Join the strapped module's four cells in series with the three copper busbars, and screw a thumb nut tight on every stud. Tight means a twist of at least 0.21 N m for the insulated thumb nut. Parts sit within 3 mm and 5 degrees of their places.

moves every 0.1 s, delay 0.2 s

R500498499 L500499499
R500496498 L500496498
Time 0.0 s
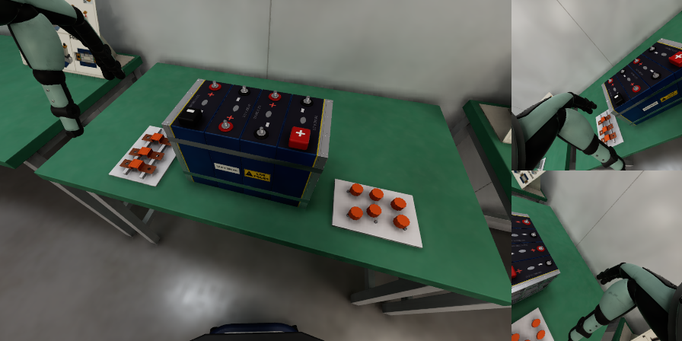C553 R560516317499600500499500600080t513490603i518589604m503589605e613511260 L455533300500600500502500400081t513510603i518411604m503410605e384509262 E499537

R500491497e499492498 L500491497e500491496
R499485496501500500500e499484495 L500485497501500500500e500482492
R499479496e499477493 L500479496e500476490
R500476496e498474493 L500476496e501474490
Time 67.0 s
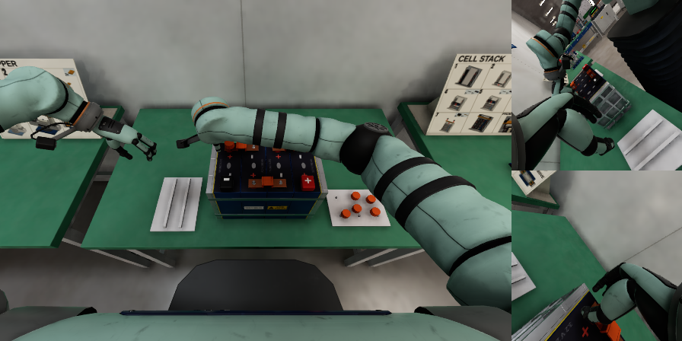C557 R470617348500600499483501599018t512518604i513560605m506537562e549573309 L424606330501600500400501498038t513486604i518435605m503435605e370545269 E500554

R537498516
R527499527t500498500i494491499
R500498524i497491499
R476498514i499498499
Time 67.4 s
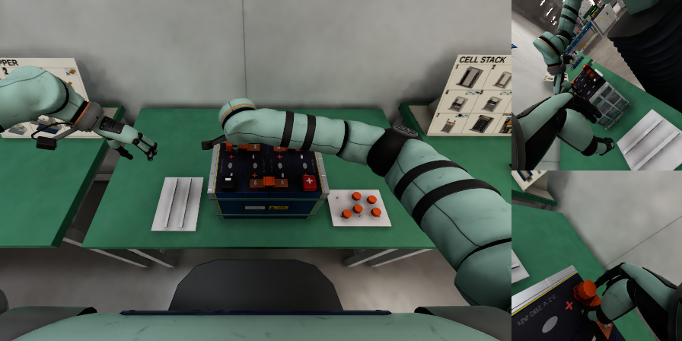C557 R485617349500600500482500598019t513519604i514564606m506537562e562575309 L425605330501600500400501498038t513486604i518435605m503435605e371545269 E500554

R463499496
R466499480501497500500i500501500e476499499
R481499467501489501500t513504502e500502499
R503498471500484500500t517508502
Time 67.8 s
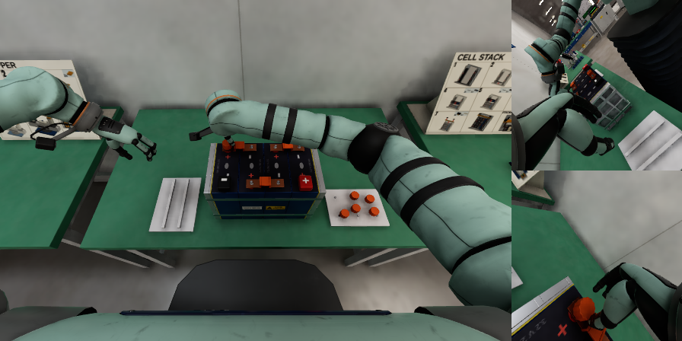C557 R474617353500600499482501598021t493515601i512560605m506537562e550574309 L424605330500600500400500498038t513486604i518435605m503435605e368545269 E500554

R528498490500482500500t507503500
R533498507499482501500t503500500
R521498519499482500500
R510499521501483499500
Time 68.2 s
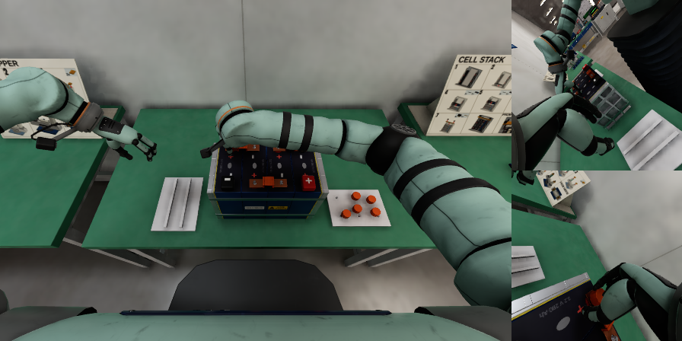C557 R479617345499600500459500591019t513519604i515564606m506537562e562575309 L425606330501600500400501498038t513486604i518435605m503435605e370545270 E500554

R498499507500483500500i497493499
R492499496500486501500i499498500
R493498495
hold
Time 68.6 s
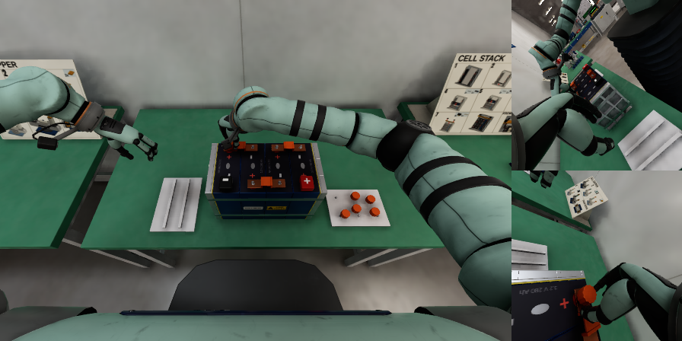C557 R479617350500600499436501577018t513518604i513560605m506537562e564572309 L424605330500600499400500498038t513486604i518435605m503435605e368545269 E500554

hold
R501499499500500500500
Rt500504500i500494500
R503500500
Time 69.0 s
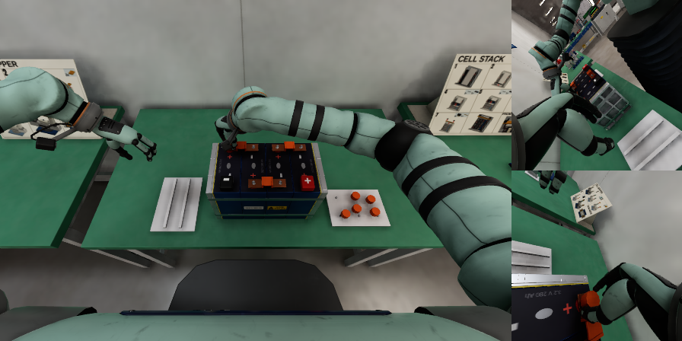C557 R478617349500600500434500575018t513518604i512561605m506537562e565572309 L424606330500600500400500498038t513486604i518435605m503435605e370545269 E500554

R502500499t500504500i501494500
R501500499t500504499i501494498
R501501499500501500500t501516496i503482494m500500498
R501501499500502500500t503528490i505472488m500500497
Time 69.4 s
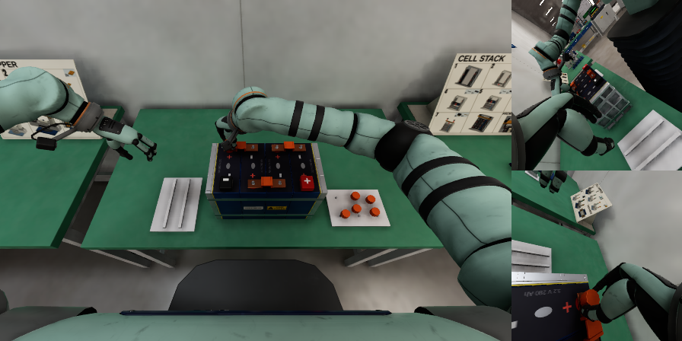C557 R478617349500600500434500575014t513520604i512558606m506537562e564573309 L424605330500600500400500498038t513486604i518435605m503435605e369545269 E500554

R501500498500503500500t503532487i505469485
R501500498500504500500m500500497
R502500499500507500500i506469485
R501500499500512500500m500500497
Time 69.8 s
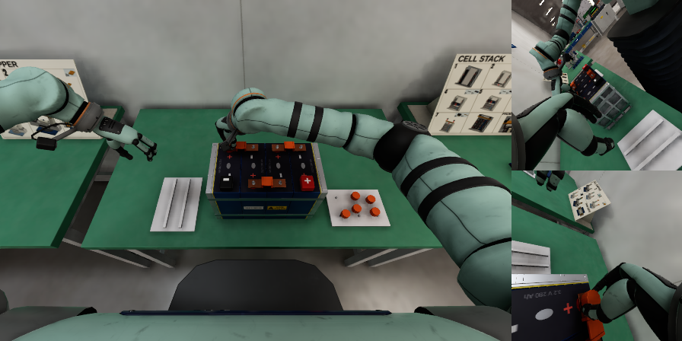C557 R478617349500600499436500577011t513522604i513555605m506537559e564573309 L424606330500600500400500498038t513486604i518435605m503435605e369545269 E500554

R501500499500516500500
R501500499500519500500
R502500499500520500500t508531486m500500498
R503500500501519500500
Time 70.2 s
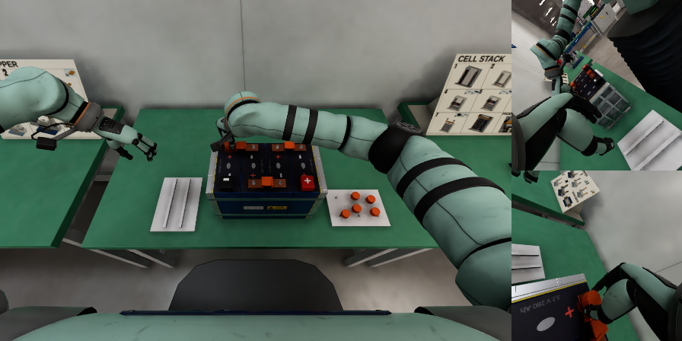C557 R478617349500600499452500588011t509522604i513555605m506537556e562574309 L424606330500600500400500498038t513486604i518435605m503435605e369545270 E500554

R503500500501516500500
R502500499500511500500t513531487m500501498
R502500499500507499500
R502500499500506499500
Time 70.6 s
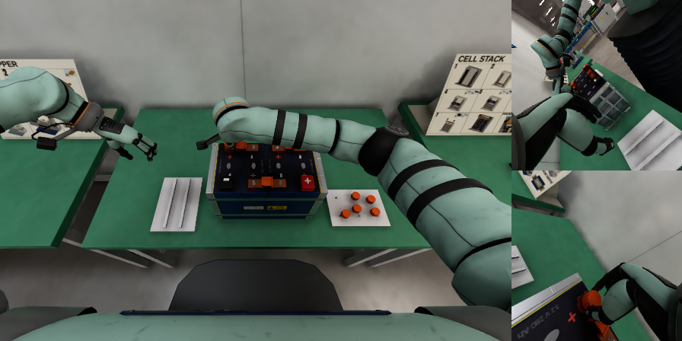C557 R477617349499600500475500597010t506523603i514555605m506537554e557575309 L425606330500600500400500498038t513486604i518435605m503435605e369545269 E500554

R502500499500506500500t515531487i504470486e495498501
R503499499500506500500
R503499499500506500500t516531486i504471486
R502500499500505500500
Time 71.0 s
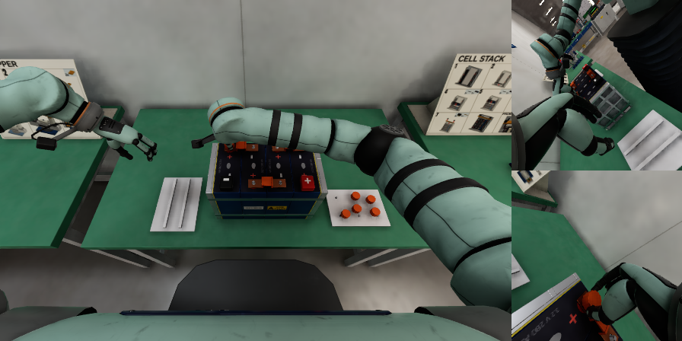C557 R477617349500600500483500599011t506523603i515555605m506538553e555575309 L425605330500600500400500498038t513486604i518435605m503435605e369545269 E500554

R502500498500505500500t517532486
R502500499500506500500
R501498499500499500500
Rt518532486
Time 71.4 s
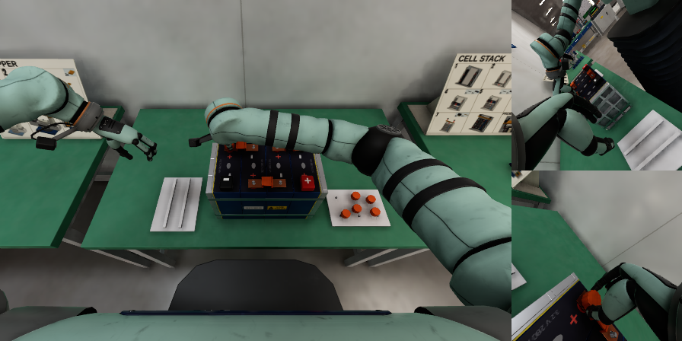C557 R477617349499600500489500599011t506523603i515555605m506538553e554575309 L425605330500600500400500498038t513486604i518435605m503435605e369545269 E500554

hold
hold
Rt518532485
Rt512522493i502479492
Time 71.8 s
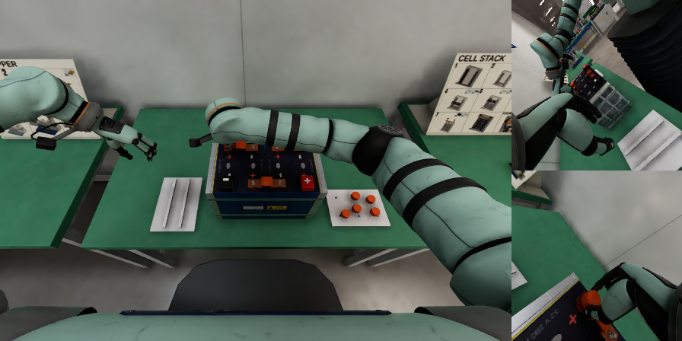C557 R477617349499600500487500599011t508522604i515555605m506538553e554575309 L424605330500600500400500498038t513486604i518435605m503435605e369545269 E500554

R501498498t503505499i500495499
R501497498t500499500i500501500
Rt500498500i499501500
R503494498500500500500i499501500
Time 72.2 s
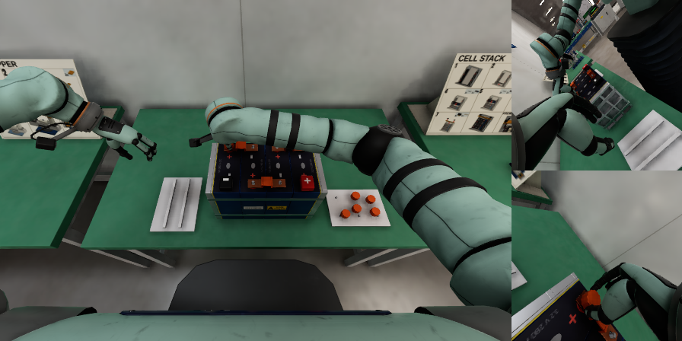C557 R477617349499600500487500599013t507522604i516556606m506538553e554575309 L424605330500600500400500498038t513486604i518435605m503435605e369545269 E500554

R507483496500499500500t501498500i500501500
R515475493500497500500t501493500i499506499m500499502
R531479488500494500500t503492500i499509499m500499505
R543487484500491500500t503494501i498507500m500498506
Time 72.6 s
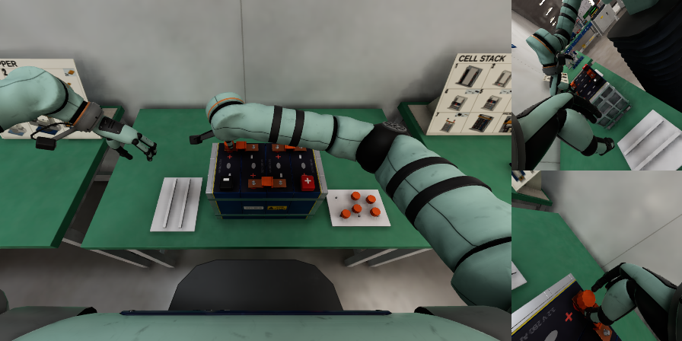C557 R479612348499600500486500599016t508519604i515559606m506538553e556574309 L425605330500600500400500498038t513486604i518435605m503435605e369545269 E500554

R549494483499489500500t504497500m500499506
R552500482499489500500m500500505
R552502481499489500500t502500500
R552501480499489499500
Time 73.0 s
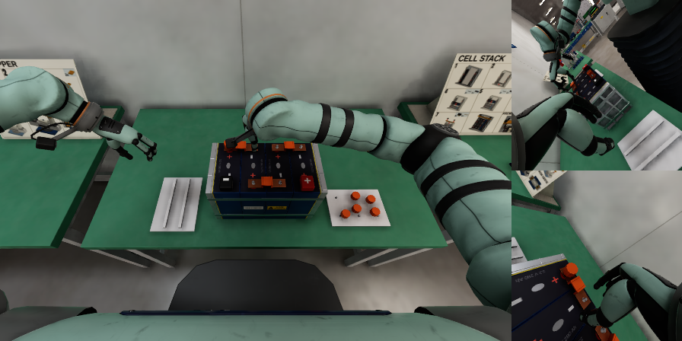C557 R495608343499600500474499597026t511512604i513566605m506536559e575573307 L424605330500600500400500498038t513486604i518435605m503435605e369545269 E500554

R552499480500490499500
R551498480499490499500
R550497481499489500500
R550497481499489500500
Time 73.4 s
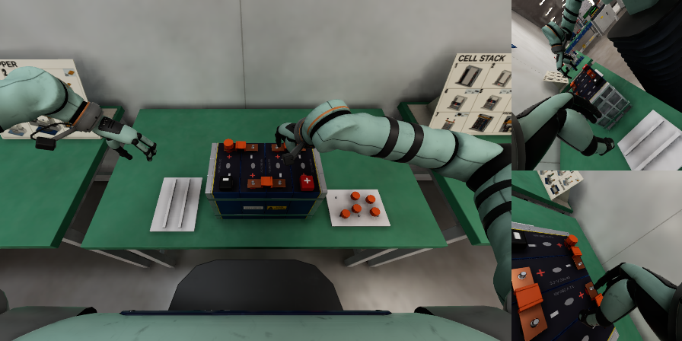C557 R519608334499600501457499590026t513512604i513566606m506536562e599572296 L424605330500600500400500498038t513486604i518435605m503435605e369545269 E500554

R551498481499489499500
R551500480499490500500
R550504480500491500500
R549509481500493500500
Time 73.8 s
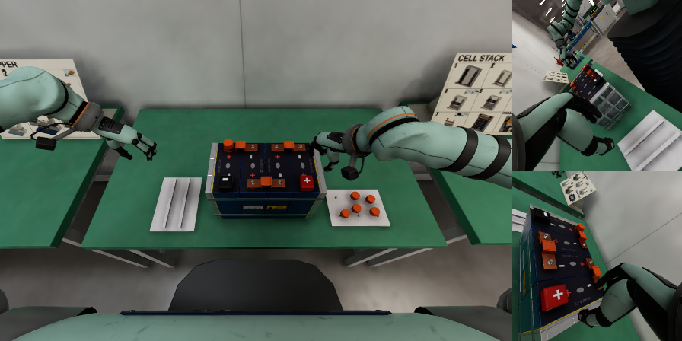C557 R541608326500600500443500582026t513512604i513566606m506536562e619563278 L424605330500600500400500498038t513486604i518435605m503435605e369545269 E500554

R547515482499496500500
R543524483
R536534487
R529543490
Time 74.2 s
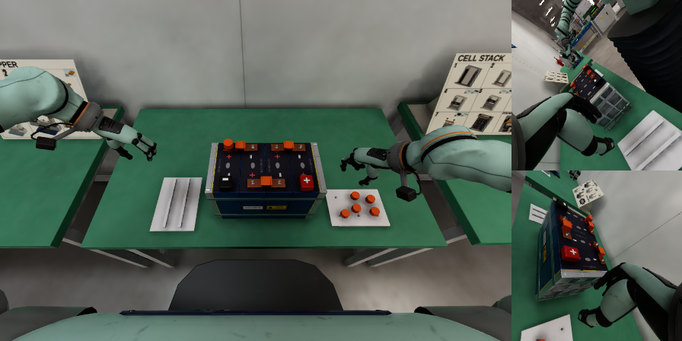C557 R562613318499600500436500577026t513512604i513566606m506536562e630550257 L424605330500600500400500498038t513486604i518435605m503435605e369545270 E500554

R519550492
R511553494
R504552497
R501548500
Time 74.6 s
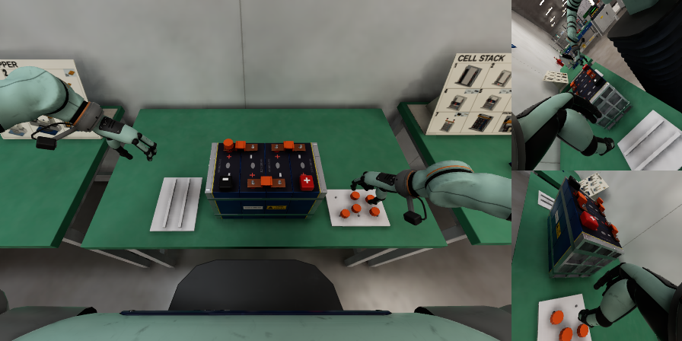C557 R573634314499600499436500577026t513512604i513566606m506536562e631553250 L424605330500600500400500498038t513486604i518435605m503435605e369545270 E500554

R500540501
R500530501
R500514500
R500502500
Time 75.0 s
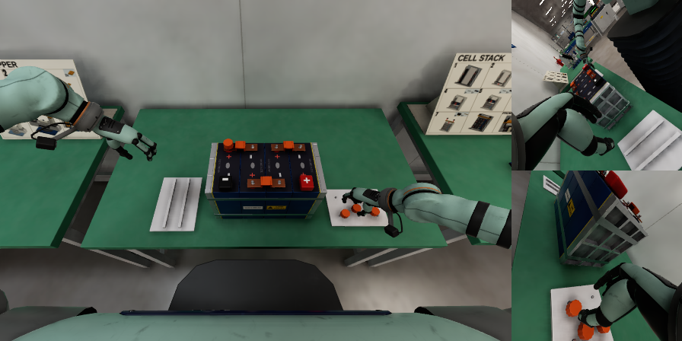C557 R574654314499600499436500577026t513512604i513566606m506536562e628569251 L424605330500600500400500498038t513486604i518435605m503435605e369545270 E500554

hold
hold
R499511500
R499523502
R500524502
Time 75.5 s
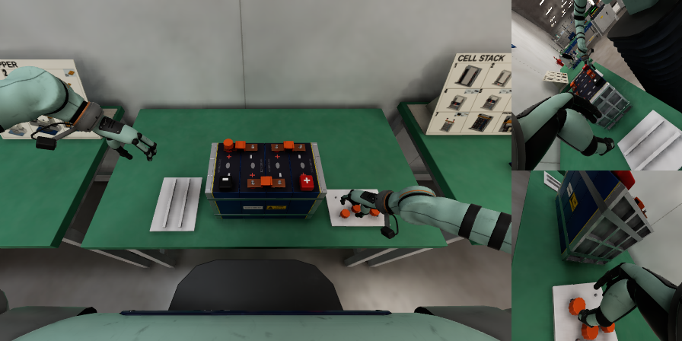C557 R574656314500600499436500577026t513512604i513566606m506536562e628572251 L424605330500600500400500498038t513486604i518435605m503435605e369545270 E500554

R500520500
R500511499
hold
R500499499
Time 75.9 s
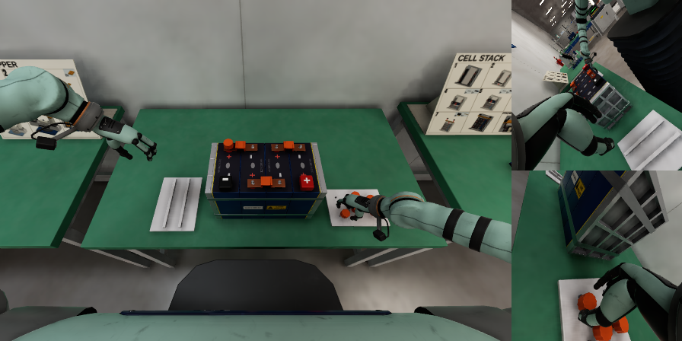C557 R573667315499600499436500577026t513512604i513566606m506536562e625579252 L424605330500600500400500498038t513486604i518435605m503435605e369545270 E500554

hold
Rt500503500i500497500
R501499499t500505500i500495500
R501500499i500495500
R501500499t500504500i500494500
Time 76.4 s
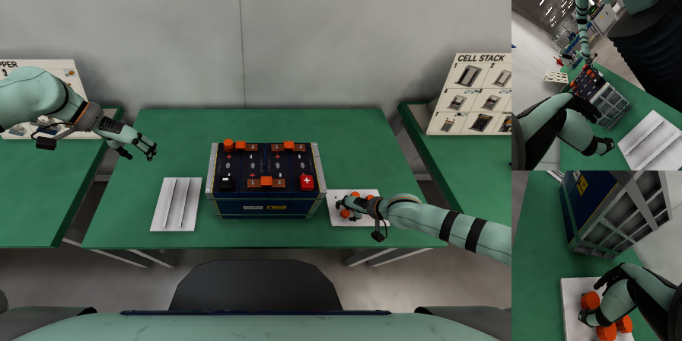C557 R573668315500600499436500577026t513513604i513566606m506536562e624580253 L424605330500600500400500498038t513486604i518435605m503435605e369545270 E500554

Rt500504500i500494500
R501499499i500494500
Rt500504500i500494500
R500500499t500499500i500498499
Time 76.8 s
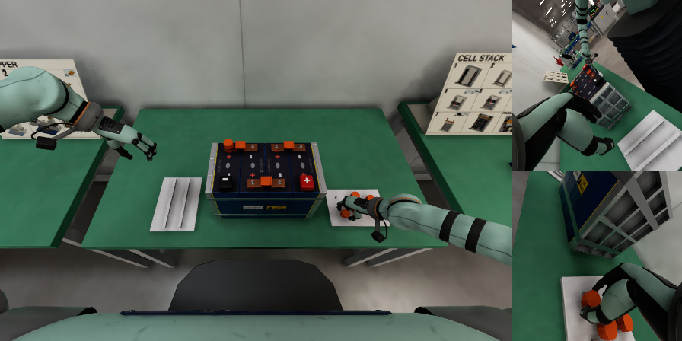C557 R574668315500600499436500577017t513518604i513559606m506536562e624580253 L424605330500600500400500498038t513486604i518435605m503435605e369545270 E500554

Rt500506499i501493498m500500499
R500499499t501512497i502488496m500500497
Rt501517496i502485495
R500496500m500500497
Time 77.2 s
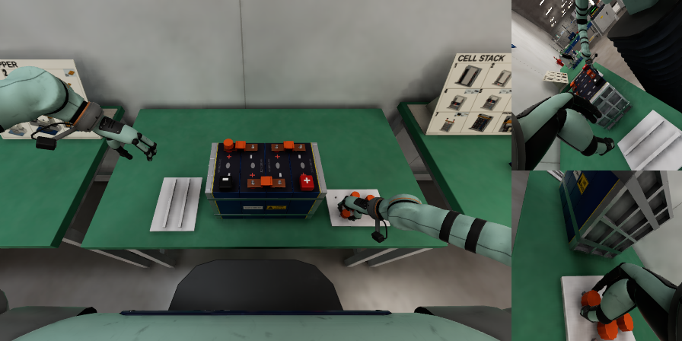C557 R574669315500600499436500577015t513519604i513556605m506536562e624580253 L424605330500600500400500498038t513486604i518435605m503435605e369545270 E500554

R500483500i502485495m500500497
R501468499
R502456498m500500497
R502449497
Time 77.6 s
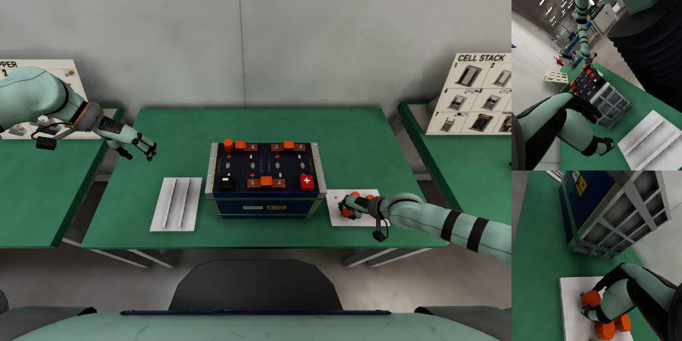C557 R574666315500600499436500577013t513520604i513555605m506537558e625578252 L424605330500600500400500498038t513486604i518435605m503435605e369545270 E500554

R500448497
R497449498t502516496m500500498
R494448501500499500500
R491448504
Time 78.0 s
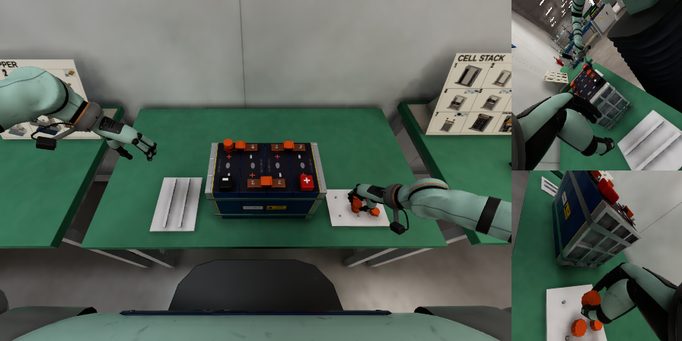C557 R575645314500600499436500577013t513520604i513555605m506537555e630563250 L424605330500600500400500498038t513486604i518435605m503435605e369545270 E500554

R485451508500499501500m500501499
R479455511500498501500
R472461514
R465467515499499500500
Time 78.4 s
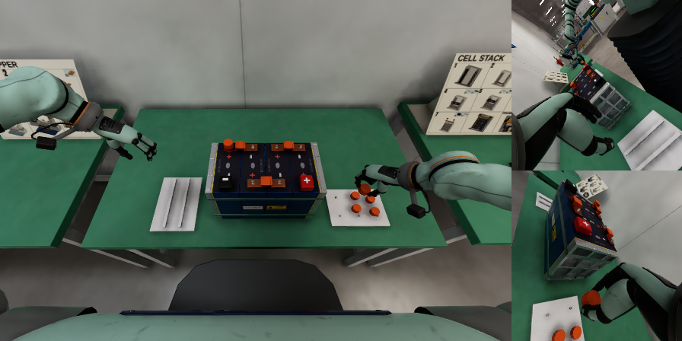C557 R571623317500600500435500576013t513520604i513555605m506537554e631548251 L424605330500600500400500498038t513486604i518435605m503435605e369545270 E500554

R459475516500498500500
R457482518
R456488519500499501500
R455492519500499501500
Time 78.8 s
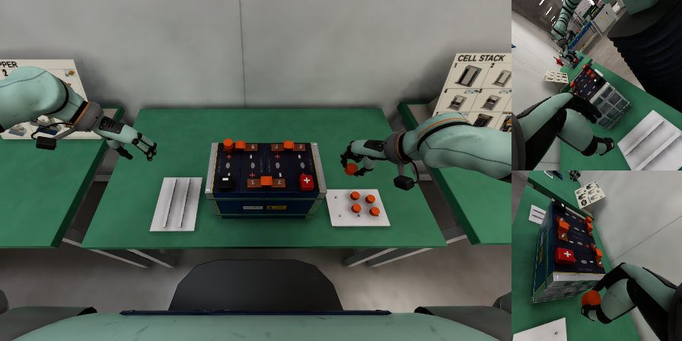C557 R556609323500600499433501575013t513520604i513555605m506538553e628552263 L424605330500600500400500498038t513486604i518435605m503435605e369545270 E500554

R453496518501499500500
R450498518501498500500
R450499519
R451499521
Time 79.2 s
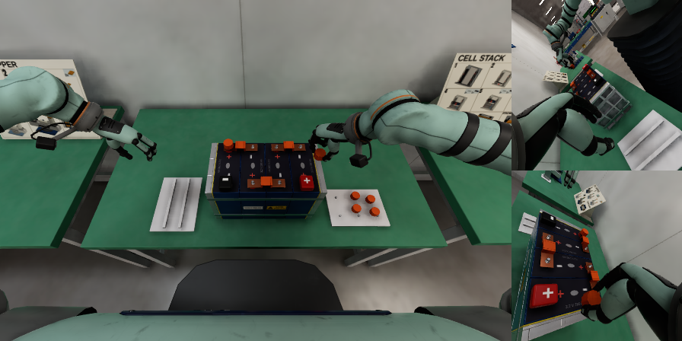C557 R539606331500600499432501574013t513520604i513555605m506538553e617561282 L424605330500600500400500498038t513486604i518435605m503435605e369545269 E500554

R453500520501499501500
R454501518501498501500
R456503517
R459505517
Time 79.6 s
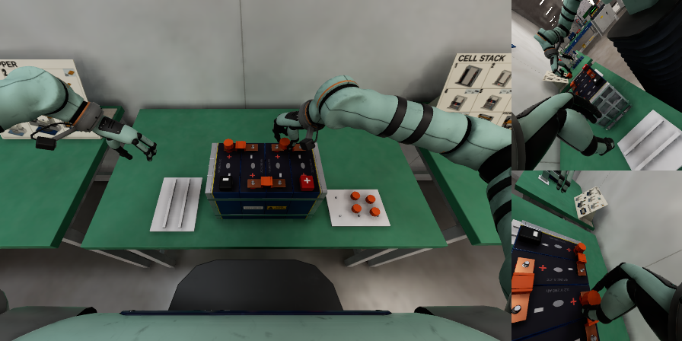C557 R517606340500600499431501572013t513520604i513555605m506538553e599567298 L424605330500600500400500498038t513486604i518435605m503435605e369545269 E500554

R471513511
R485519505
R496513502
R501504500
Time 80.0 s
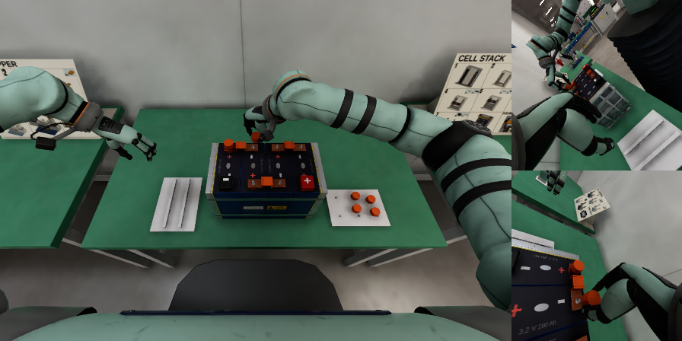C557 R497610348500600499430501571013t513520604i513555605m506538553e582570306 L424605330500600500400500498038t513486604i518435605m503435605e369545269 E500554

hold
hold
hold
hold
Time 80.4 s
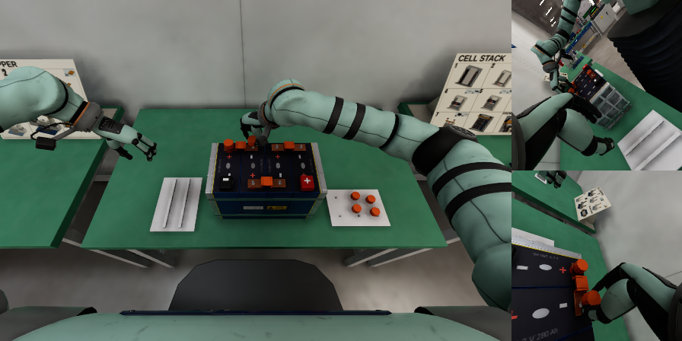C557 R495614349500600499430500571013t513520604i513555605m506538553e580572306 L424605330500600500400500498038t513486604i518435605m503435605e369545269 E500554

R501501498
R501503498
R501503500
R501503502
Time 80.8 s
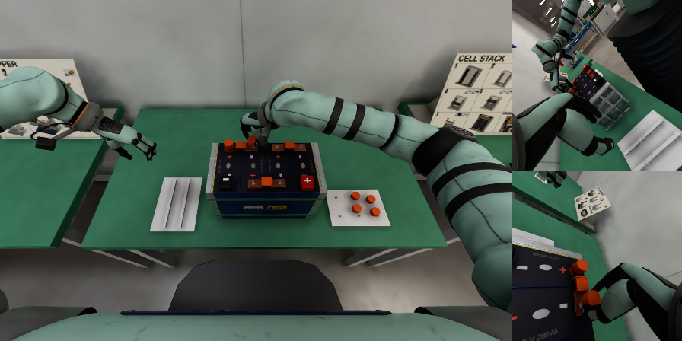C557 R495614349500600499430500571013t513520604i513555605m506538553e581573305 L424605330500600500400500498038t513486604i518435605m503435605e369545269 E500554

R501503501
R502502499500501499500
R502502499500510500500
R502502500500520500500
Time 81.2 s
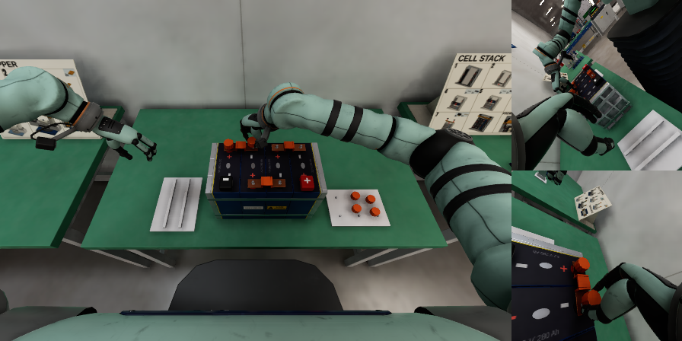C557 R495616350499600499430500571013t513520604i513555605m506538553e580574305 L424605330500600500400500498038t513486604i518435605m503435605e369545269 E500554

R502501500500526500500
R501500500500529500500i502487496m500500499
R502500500501529500500
R502500500501525499500
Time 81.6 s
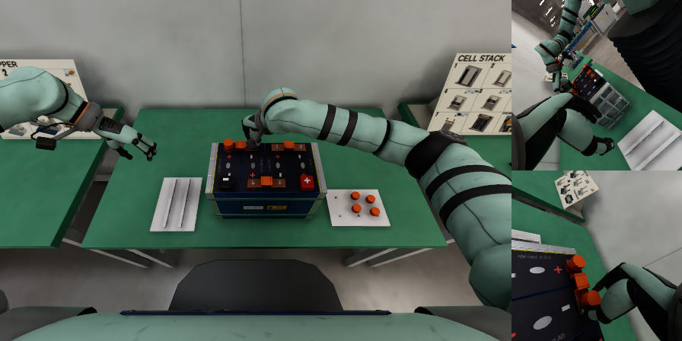C557 R495616350499600499450501586013t513520604i513554605m506538553e577575306 L424605330500600500400500498038t513486604i518435605m503435605e369545270 E500554

R501500500500515499500
R501499499500506500500
hold
R502500500
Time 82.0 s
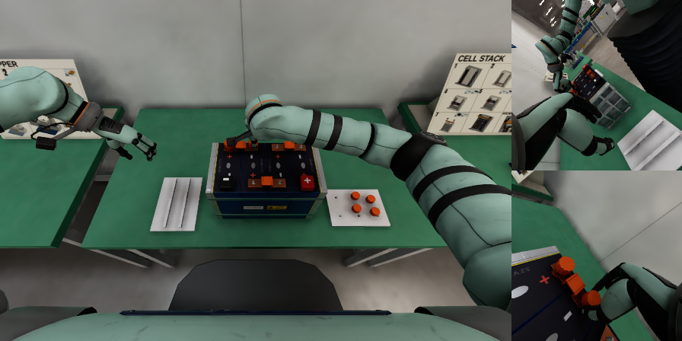C557 R495616350500600499482501598013t512520604i514554605m506538552e572577307 L424605330500600500400500498038t513486604i518435605m503435605e369545270 E500554

hold
R501500499t502513497i501490497
R502500498t500504499i500496499
R502501497t500499500i500501500
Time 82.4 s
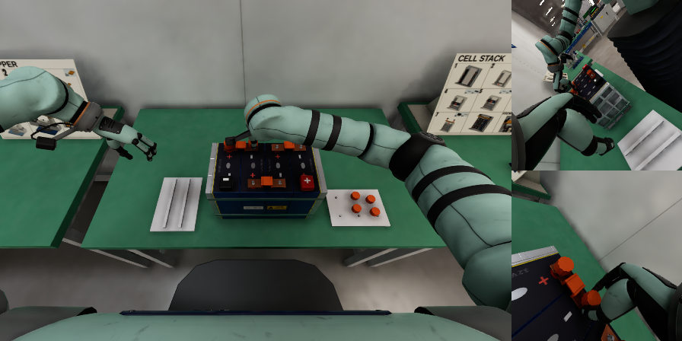C557 R495616350499600499483500599013t513520604i514554605m506538552e572577306 L424605330500600500400500498038t513486604i518435605m503435605e369545270 E500554

R496500504t500498500i500501500
R489499510t500498500i500501500
R484497506t501500500i500502500
R482498497
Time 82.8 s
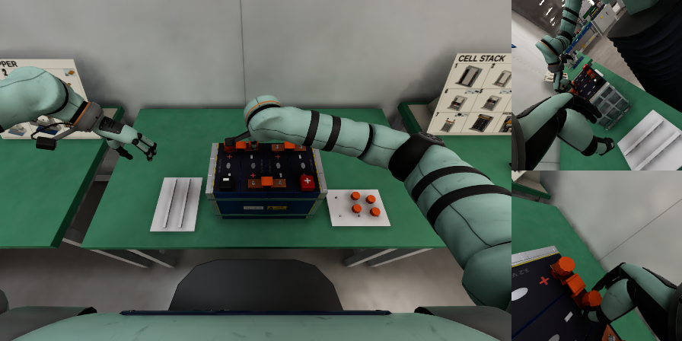C557 R494617350499600499483501599017t512516605i513556605m506538552e571577306 L424605330500600500400500498038t513486604i518435605m503435605e369545269 E500554

R490498482t500504500m500500501
R505498472t500502500i500502500m500499505e509503497
R525499478m500498506e526502495
R539500490m500499506
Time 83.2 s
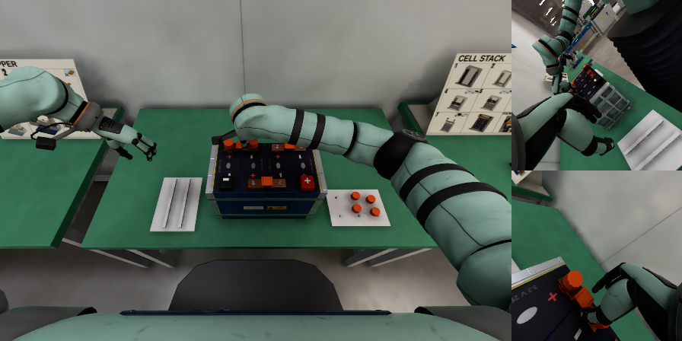C557 R488617349500600499483501599019t512516605i513558605m506538552e565577307 L424606330500600499400500498038t513486604i518435605m503435605e369545269 E500554

R538500509i500496500
R534501527i495490499
R511501527i496483499
R484499522i499496499m499500501
